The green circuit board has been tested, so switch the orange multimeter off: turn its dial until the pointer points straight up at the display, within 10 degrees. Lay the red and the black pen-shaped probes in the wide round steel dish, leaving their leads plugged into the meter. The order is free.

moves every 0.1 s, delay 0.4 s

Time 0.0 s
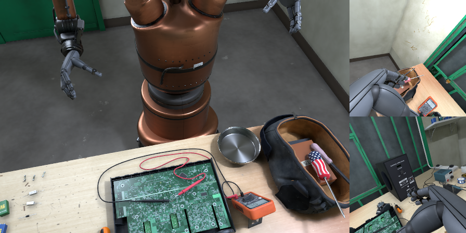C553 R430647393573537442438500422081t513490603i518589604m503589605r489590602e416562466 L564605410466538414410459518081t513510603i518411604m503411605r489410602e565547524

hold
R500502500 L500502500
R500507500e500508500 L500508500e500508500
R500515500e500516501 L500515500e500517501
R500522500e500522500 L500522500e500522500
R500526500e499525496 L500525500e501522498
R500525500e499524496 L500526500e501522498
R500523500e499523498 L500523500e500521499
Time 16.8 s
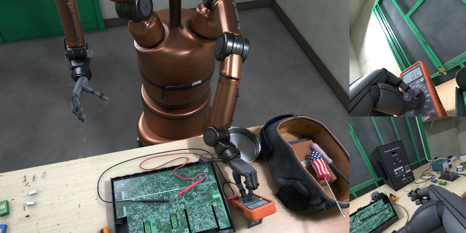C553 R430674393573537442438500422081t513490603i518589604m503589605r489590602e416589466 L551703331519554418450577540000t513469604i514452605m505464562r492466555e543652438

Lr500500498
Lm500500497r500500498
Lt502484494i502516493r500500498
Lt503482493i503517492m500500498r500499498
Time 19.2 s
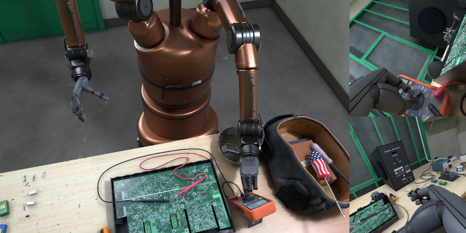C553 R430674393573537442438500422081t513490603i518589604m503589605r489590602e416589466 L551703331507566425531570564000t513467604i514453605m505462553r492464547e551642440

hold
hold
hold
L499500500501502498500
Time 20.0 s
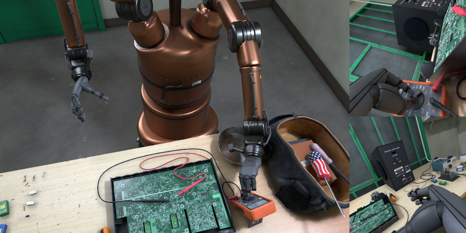C553 R430674393573537442438500422081t513490603i518589604m503589605r489590602e416589466 L551703331509568427546562564000t513467604i514453605m505462553r492464547e552641440

L499500500503510485500
L499501500504510484500
L498501500504510484500
L498501500503510484500
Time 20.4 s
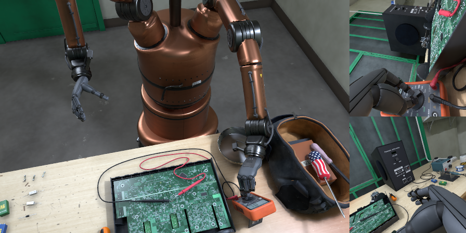C553 R430674393573537442438500422081t513490603i518589604m503589605r489590602e416589466 L551703331513569429560551561000t513467604i514453605m505462553r492464547e551640440

L499501500503510484500
L499501500503510485500
L498501500503509487500
L498501500502508488500
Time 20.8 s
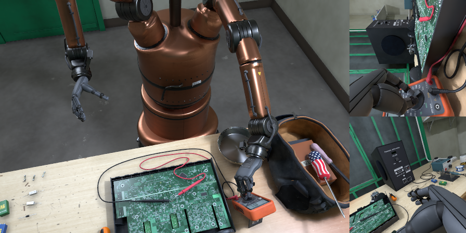C553 R430674393573537442438500422081t513490603i518589604m503589605r489590602e416589466 L551703331519569430581530551000t512467604i514453605m505462553r492464547e549640440

L498501500502508489500
L499501500502506492500
L499501500502504495500
L499501500501503497500
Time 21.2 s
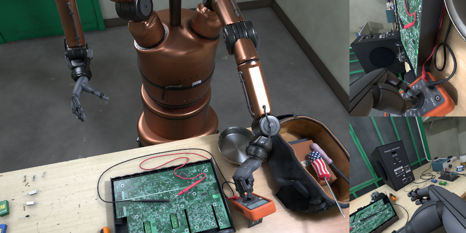C553 R430674393573537442438500422081t513490603i518589604m503589605r489590602e416589466 L551703331524567430591510541000t512467604i514453605m505462553r492464547e547642439

hold
hold
Lt503486494i503514494
L498500500t501495498i501505498
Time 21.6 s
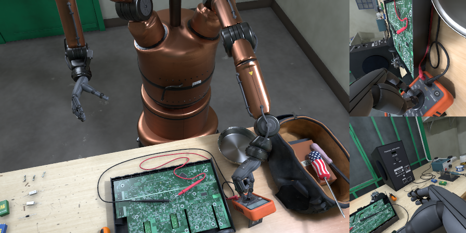C553 R430674393573537442438500422081t513490603i518589604m503589605r489590602e416589466 L551703331526566430594500534000t513467604i514453605m505462553r492464547e547643439

L498500501t500501500i499499500
Lt500503500i498497500
L499499501t500503500i499495500
L499498501i500496500
L498495504i500498500
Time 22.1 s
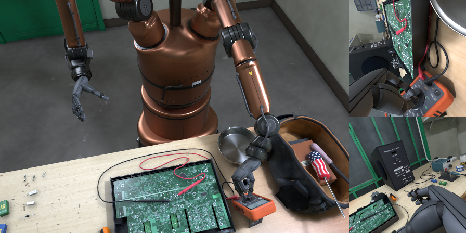C553 R430674393573537442438500422081t513490603i518589604m503589605r489590602e416589466 L551703331526566430594500534000t513468604i515453605m505462553r492464547e547643439

L497492508
L496488512t501501500m500500501r500500501
L495487514t500502500i499499500m500501505r500501504
L494486513t500503501i499498501m500501504r500501504
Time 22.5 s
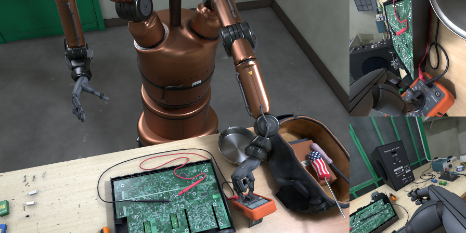C553 R430674393573537442438500422081t513490603i518589604m503589605r489590602e416589466 L550703332525566430594500534005t512473604i513448605m505462553r492464547e546641439

L495487511m500501506r500501505
L498492507m500499503r500501504
L499497503m500499503r500501504
Lm500500502
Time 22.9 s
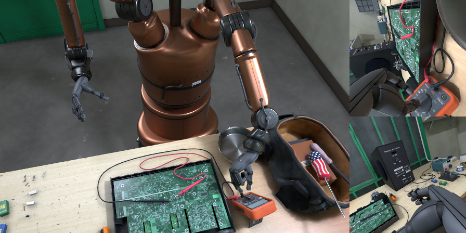C553 R430674393573537442438500422081t513490603i518589604m503589605r489590602e416589466 L548699336525566429594500534005t513473604i513448605m505462554r492465548e544632441

hold
hold
Ri499500500m500494500r500499500 Lm500500501
Ri497500500m500472495r500483501 Lm500500501
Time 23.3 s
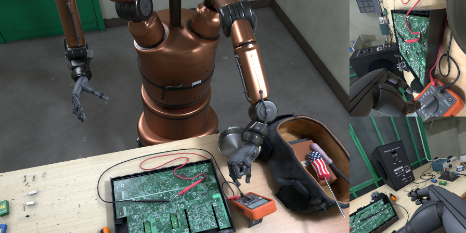C553 R430674393573537442438500422081t513490603i518589604m503589605r489590602e416589466 L547695339525566429594500534009t512475605i513446606m505462560r492466555e543626442

Ri496500500m501453477r501456489
Ri496500500m502457464r502447464 Lm500500501
Rm502476467r502464455
Rm501492481r501487465
Rm500498493
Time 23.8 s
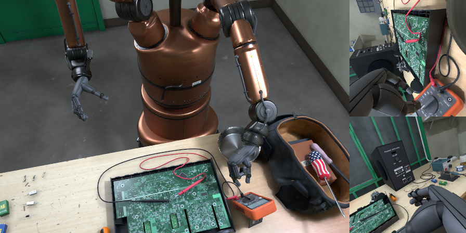C553 R430674393573537442438500422078t513490603i516589604m503571603r490580603e416589466 L547695339525566430594500534008t512475605i513446606m506463561r492466555e543626442

Rm500499495r500500495
R501500499500500501500t500505501i500495501 L500498501t500505500i500495500
R508502491501498505500t500510499i500489495 L502488507499499502500t500517500i500483500
R516505481502496511500t500512495i500488491 L504476514498498504500t500528500i499472500
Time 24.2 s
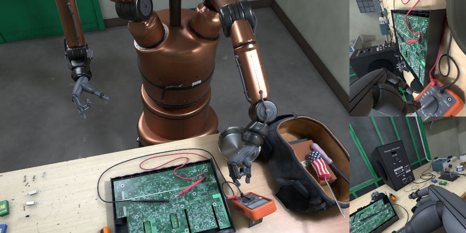C553 R430674393573537442438500422060t513489603i513588604m505537566r491534557e416589466 L547695339525566430594500534008t512475605i513446606m506463562r492466555e543626442

R524508472503493516500t500513488i500491488 L509466521498497506500t500530498i500470498
R529510465504492520500t500511488i500491490 L512461527498496508500
R532512461505492522500t501511491i501490494 L517460531497495509500
R534512461505492523500t501511496i501490497 L520462533497495510500e513462528
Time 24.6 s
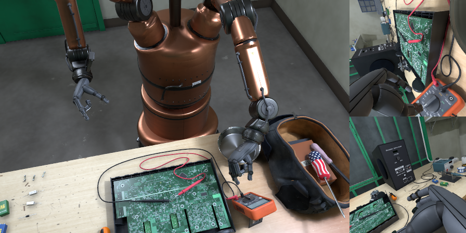C553 R433676389571544445440496420044t513499603i513575602m505536563r491534555e417590464 L548691342525566429593503536031t512490606i512430607m506463562r492466555e544620445

R533513462505492522500t501510498i501491499 L524465535497496510500e514466528
R532514462505492522500t500508499i500498499 L526468536497496509500e518470529
R533515461505491523500t500508498i501491497m500500498r500500498 L530472537497495509500e521474530
R534515461504491523500t500504500i500495500m500500499r501500500 L532477537497495510500
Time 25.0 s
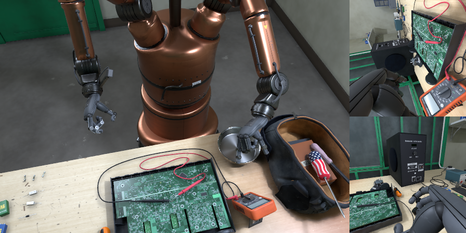C553 R444681375562565455451487414027t513512591i513565592m505536563r491534555e422591458 L554676353522566428590515541060t512510603i512411604m506463562r492466555e547606452

R533516461504492522500t500501501i500496501r500500501 L533479538496495510500
R532517462504492522500m500500501r500500501 L534481538497495510500
R532517463504492522500t501501500 L535482538497496510500
R530517464504492521500t501507497i502491496m500500499r500500499 L534483537497496509500
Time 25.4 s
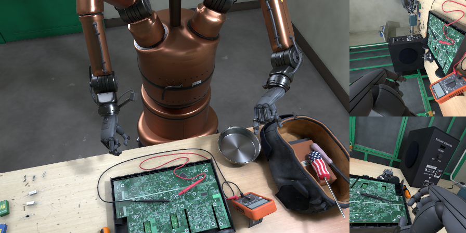C553 R457688358542585468469480407012t514522589i514557590m505536562r491534555e436595446 L565663368517565426584530546061t512510603i513411604m506463562r492466555e555593465

R528516467503493519500t500501500i500499500m500501500r500501500 L531484534497496508500
R524515471503494517500i500501501r500500501 L526486529498496508500
R518512479502496513500r500500501 L520489522498497506500
R511508486501497509500 L514492515499498504500
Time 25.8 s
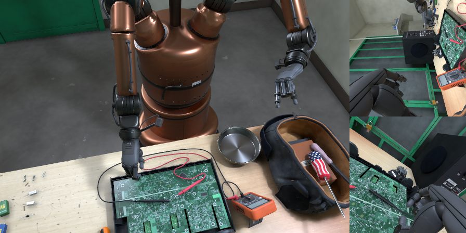C553 R472696340512597479490480403008t514524590i515554591m505536562r492534555e464608433 L581654386513563423574545550061t512510603i513411604m506463562r492466555e566585482

R505504493 L507496509
hold
R500500500
hold
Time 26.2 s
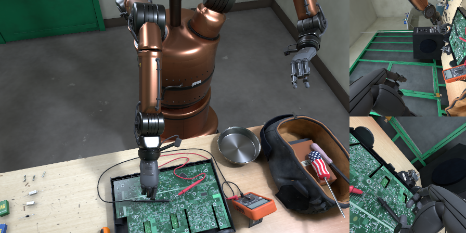C553 R480702331494598483501483402009t514524591i515554592m505537562r492534556e477621429 L590649396511562422567553552061t512510603i513411604m506463562r492466555e571583489

R499501499 L500500500499500500500
R495507495
R492514492500499500500
R493517493
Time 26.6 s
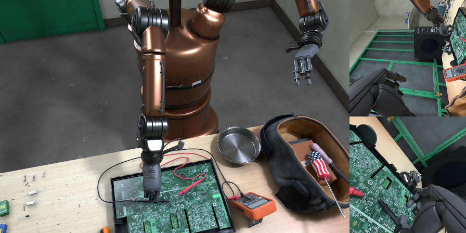C553 R480702330493598482501483402009t514524591i515554592m505537562r492534556e478622428 L591649397511562422567554552061t512510603i513411604m506463562r492466555e571582490

R496515496
R499512498 L500499500
R500511500
R499507500
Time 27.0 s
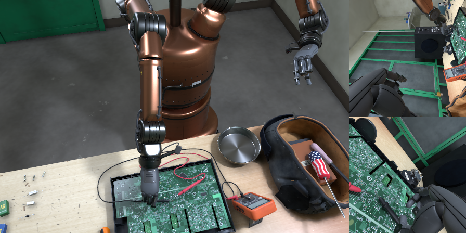C553 R478706328493598483502483402009t514524591i515554592m505537562r492534556e476625427 L591649397511561422567554551061t512510603i513411604m506463562r492466555e571583490

hold
hold
hold
hold
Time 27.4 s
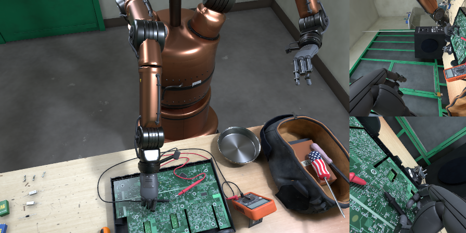C553 R478711327493598482502483402009t514524591i515554592m505537562r492534556e475630425 L591649397511561422567554551061t512510603i513411604m506463562r492466555e571583490

hold
R500500500
R500501500
R500502501
hold
R500502500
Rt501504500i501495500
hold
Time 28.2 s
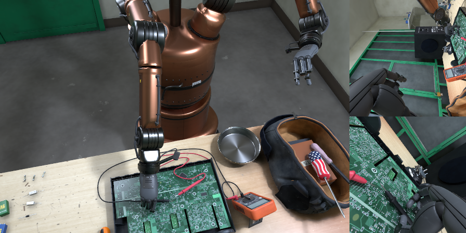C553 R477712327493598482502482402009t514524591i515554592m505537562r492534556e475631425 L591649397511561422567554551061t512510603i513411604m506463562r492466555e571583490

Ri500495500
Ri500495500
R500501500i500495500
Rt500496501i501495500
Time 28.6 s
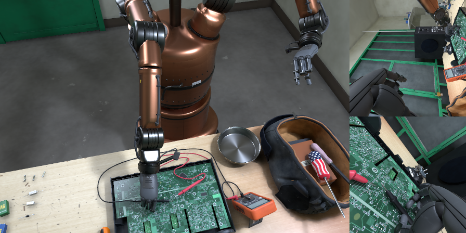C553 R477712327493598482502482402007t514526590i515552592m505537562r492534556e475631425 L591649397511561422567554551061t512510603i513411604m506463562r492466555e571583490

Rt500498500i500499499r500500499
Rt500502499i500497497m500500499r500500498
Rm500500497r500500497
Rt501504499i501497498
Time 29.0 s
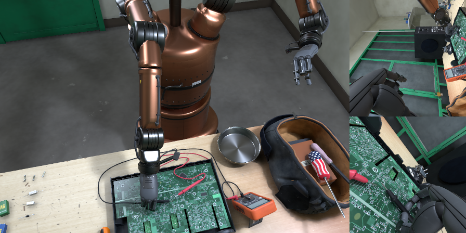C553 R477712327493598482502482402001t515528590i516547593m505537562r492534556e475631425 L591649397511561422567554551061t512510603i513411604m506463562r492466555e571583490

Rm500500497r500500498
R500498500m500500497r500500498
R501493500i500497499r500500498
R502486501500499500500i500496499m500500497r500500498
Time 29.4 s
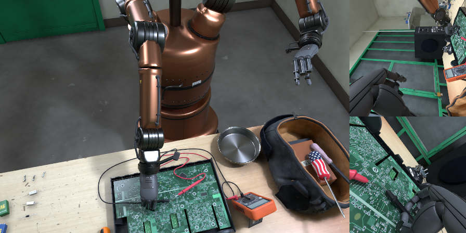C553 R477712327493598482502483402001t515528589i516546591m505537560r492534554e475631425 L591649397511561422567554551061t512510603i513411604m506463562r492466555e571583490

R506483504500497500500
R512483508500495500500t500504499m500500498r500501498
R523482515499491501500
R533481521499487501500
